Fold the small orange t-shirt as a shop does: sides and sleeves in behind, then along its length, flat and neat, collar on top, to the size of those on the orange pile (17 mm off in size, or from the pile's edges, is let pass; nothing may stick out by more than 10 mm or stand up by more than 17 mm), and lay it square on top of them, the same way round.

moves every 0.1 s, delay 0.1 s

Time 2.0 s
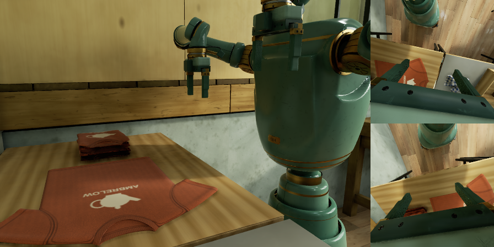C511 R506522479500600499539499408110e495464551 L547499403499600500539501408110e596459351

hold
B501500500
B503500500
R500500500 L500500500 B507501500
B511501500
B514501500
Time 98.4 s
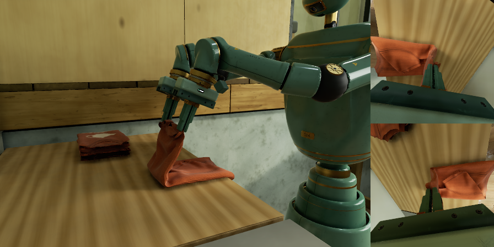C511 R480539451469592477585537537005e529502527 L493538420462592494415463463002e582507408

L498499499 B498500500
hold
R500499500
hold
hold
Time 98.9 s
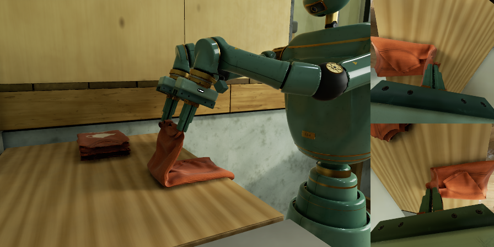C511 R480539451469592477585537537005e530501526 L492538420462592493415463463002e582507408

hold
R506503503499500501500 L506503503499500501500
R511507505499500503500 L511506505499500503500
R514509506499500503500 L514509505499500504500
R514508505499500503500 L514509505499500503500
R513509505498500503500 L513509505498500503500
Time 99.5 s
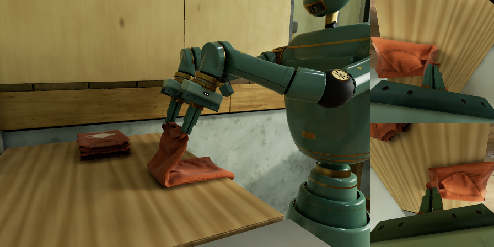C511 R484542452466591476584541536005e529506532 L497540421458591492417458464002e586513404

R513510506498500503500 L513509506498500503500
R513509506499500503500 L513509506499500503500
R513509506499500503500 L513509505499500503500
R513509505499500503500 L512509506499500503500
R512510505498500503500 L512509505498500503500
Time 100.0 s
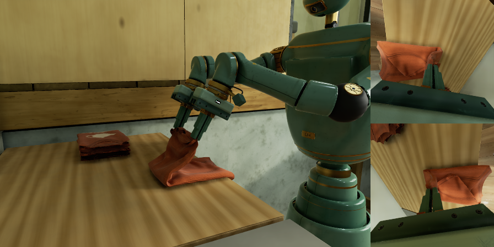C511 R490547455460588474581547534005e530511539 L503545424453588490419453465002e592521400

R512509505498500503500 L512510506498501503500
R513510506499500503500 L513510505498500503500
R513510505499500503500 L513510505499500503500
R512510506499500503500 L513510505499500503500
R513510505498500504500 L513510506499500504500
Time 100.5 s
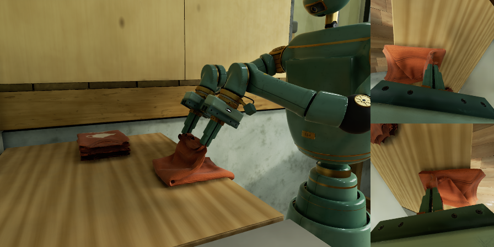C511 R496552458455585471578553533004e531516545 L509551427448585487422447467002e598527397

R513511505498500504500 L513511507498500504500
R513511506498500503500 L513511506498500503500
R513512506499500503500 L512510505498500503500
R512511505499500504500 L512511505499500504500
R512511505499500504500 L512511505499500504500
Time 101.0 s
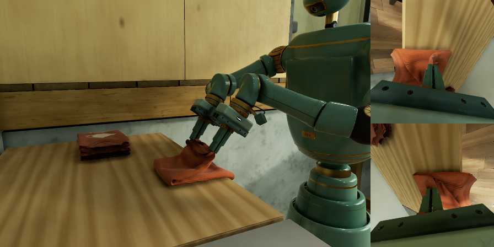C511 R503558461450581469575558532004e533521550 L515557430443581485425441468002e604533395

R511510504498500503500 L511510504498500503500
R510510504498500503500 L510509504498500503500
R508509504499500503500 L508509504499500503500
R508508504499500503500 L508508504499500503500
R507507503 L507507503499500502500
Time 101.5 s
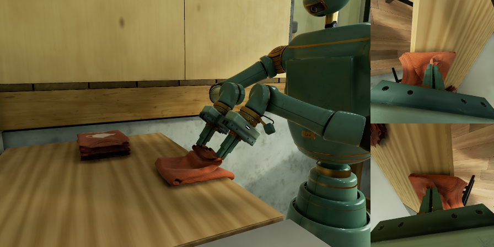C511 R508564463445577467571564530004e535526553 L520562432438577483429436470002e609537395

R507508503499500502500 L507507503499500502500
R506508502499500502500 L506508503499500502500
R505506502499500503500 L505507502499500502500
R503503501 L503504501
hold
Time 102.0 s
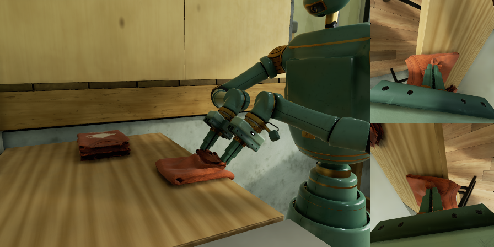C511 R511567464442574466568567529004e537529555 L523566433436574482431433471002e612539395

hold
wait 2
L501499500500500501500
hold
R502500501 L502500501
R504501503499500501500 L504501502499500501500
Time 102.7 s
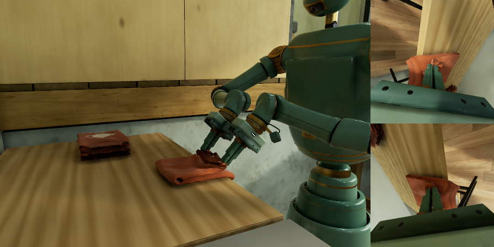C511 R511568464442574466568567529004e537529555 L524566433435574482432433471002e612539394

R505502504 L505501503
R506502503499500502500 L505501503499500502500
R506501503 L505501503
R505501503 L506501503500500502500
R503500502500500501500
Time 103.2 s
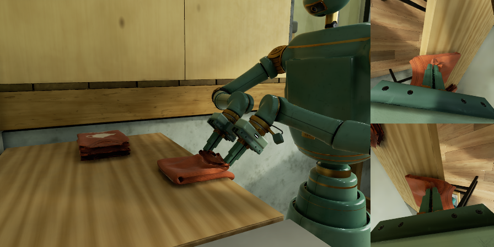C511 R514569465440572465567569528004e538530557 L526567435433572481434431472002e614541394

hold
hold
hold
hold
R501498500500500500540 L501498500499500500540
R502497501499500501540 L502497501499500501540
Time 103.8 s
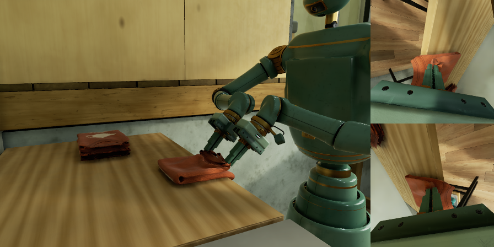C511 R514569466440572465566569528006e539530557 L527567435433572481434431472008e614541394

R503497501499500501526 L503497501500500501522
R503497502 L504497502500500501500
R504496502500500501500 L504496502
R504496502 L504496502
R506496502499500501500 L505495502499500501500
